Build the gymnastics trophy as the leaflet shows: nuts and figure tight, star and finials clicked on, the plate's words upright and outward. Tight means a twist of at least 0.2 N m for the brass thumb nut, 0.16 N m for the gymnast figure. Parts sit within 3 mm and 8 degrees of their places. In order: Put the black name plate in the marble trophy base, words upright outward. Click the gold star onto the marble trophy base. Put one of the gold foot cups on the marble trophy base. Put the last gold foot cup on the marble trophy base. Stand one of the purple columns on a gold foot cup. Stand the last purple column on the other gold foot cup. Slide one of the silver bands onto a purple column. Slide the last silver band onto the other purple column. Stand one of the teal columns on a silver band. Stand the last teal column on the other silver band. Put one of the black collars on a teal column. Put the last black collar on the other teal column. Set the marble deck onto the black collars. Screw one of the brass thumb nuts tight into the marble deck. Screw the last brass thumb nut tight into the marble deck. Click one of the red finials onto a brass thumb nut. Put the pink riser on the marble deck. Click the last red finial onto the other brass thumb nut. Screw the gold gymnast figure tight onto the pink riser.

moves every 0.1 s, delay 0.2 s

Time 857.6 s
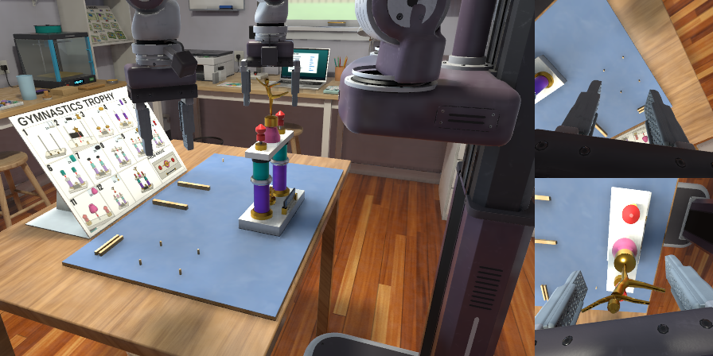C524 R500553465501600500600499502094e538439476 L459557400500600500410500457053e499442399

R501500501500449500500
R501499500500451500500
R501499500500460500500
R501499500500471500500
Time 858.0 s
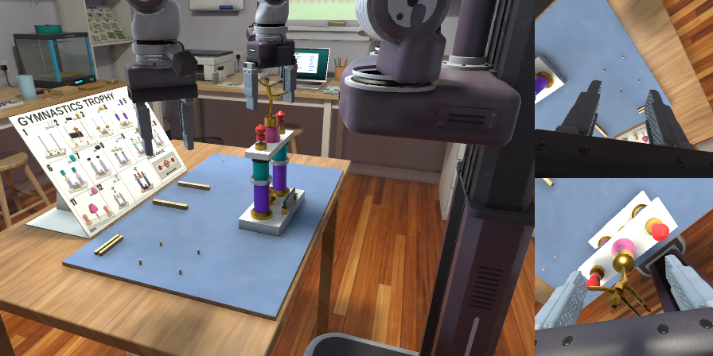C524 R500554465500600500572500569094e538439476 L459557400500600500410500457053e499442399

R501499501500484500500
hold
hold
hold
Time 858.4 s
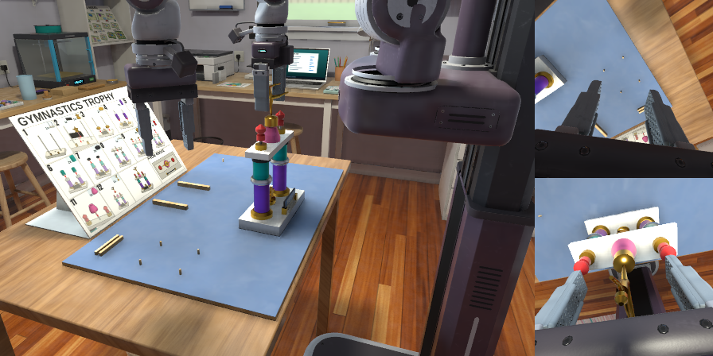C524 R500554465500600500536499593094e538439475 L459557400500600500410500457053e499442399

R502499500500498501466
R503499499500496501460
R503499499500497500460
R502499500500499500460
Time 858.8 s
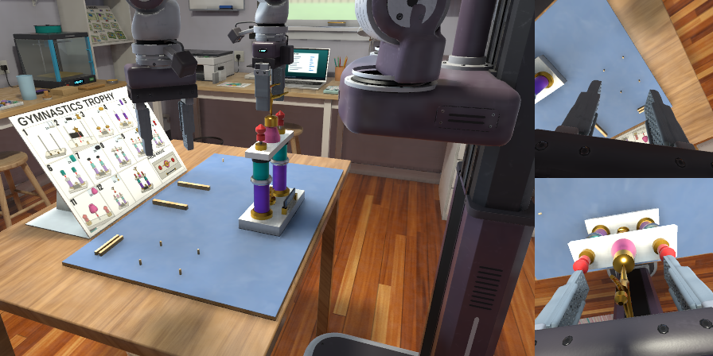C524 R500553465500600500532500595074e538439476 L458557400500600500410500457053e499442399

R501499501500500500460
R501499501500500500479
hold
hold
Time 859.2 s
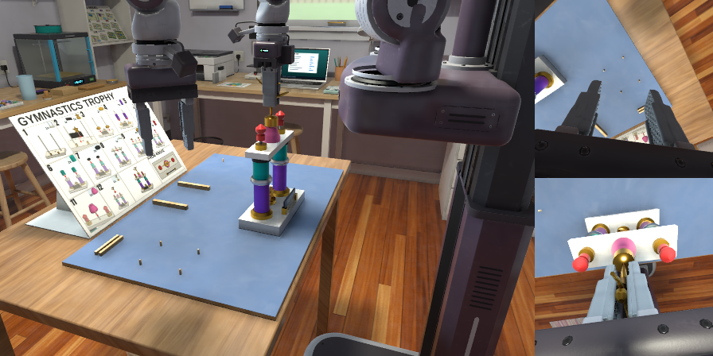C524 R500553465500600501530499595014e538439475 L459557400500600500410500457053e499442399

hold
R501500500500502500500
R501500500500511500500
R501500500500523500500
R501500500500537500500
R501500500500547500500
